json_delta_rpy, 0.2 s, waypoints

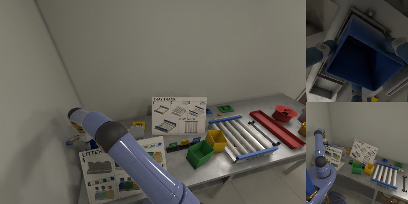R 539 378 155, 1 -3 -100, 100 1 1, 72, tips 0 -40 146, 39 22 147, -41 23 147. Base. Camera 24 132 828, 77 -18 -61, -23 -97 0

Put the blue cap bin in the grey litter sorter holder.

{"arm": {"position": {"x": 0.1, "y": 0.2, "z": -4.3}, "grip": 0.40, "thumb": {"thumb_x": 0.0, "thumb_y": 2.8, "thumb_z": -0.5}, "index": {"index_x": -19.3, "index_y": -3.7, "index_z": -4.0}, "middle": {"middle_x": 20.5, "middle_y": -4.7, "middle_z": -4.0}}}
